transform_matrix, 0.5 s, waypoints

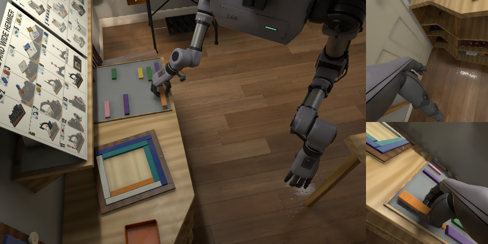R 80 -367 838, 0 0 -100, 64 -77 0, 21, tips 15 27 124, 22 64 125, 5 64 126, -11 40 65, -27 38 58. L 224 300 916, -38 0 -92, -92 -1 38, 96, tips 15 12 123, 26 -105 124, 5 -106 125, -16 -106 122, -40 -102 103. Base. Camera 809 162 1881, -49 -28 -82, -47 88 -3
right matrix: 0.768 0.641 0.000 0.080 0.641 -0.768 0.002 -0.367 0.001 -0.001 -1.000 0.838; gripper: 0.021; thumb: 0.015 0.027 0.124; index: 0.022 0.064 0.125; middle: 0.005 0.064 0.126; ring: -0.011 0.040 0.065; little: -0.027 0.038 0.058
left matrix: 0.011 -0.923 -0.385 0.224 -1.000 -0.010 -0.003 0.300 -0.001 0.385 -0.923 0.916; gripper: 0.096; thumb: 0.015 0.012 0.123; index: 0.026 -0.105 0.124; middle: 0.005 -0.106 0.125; ring: -0.016 -0.106 0.122; little: -0.040 -0.102 0.103
base: 0.000 0.000 0.000

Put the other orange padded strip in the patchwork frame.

right matrix: 0.741 0.671 0.018 0.175 0.670 -0.739 -0.072 -0.363 -0.034 0.066 -0.997 0.866; gripper: 0.006; thumb: 0.015 0.033 0.124; index: 0.022 0.060 0.125; middle: 0.005 0.062 0.125; ring: -0.011 0.041 0.061; little: -0.027 0.039 0.054
left matrix: 0.011 -0.923 -0.385 0.224 -1.000 -0.010 -0.003 0.299 -0.001 0.385 -0.923 0.915
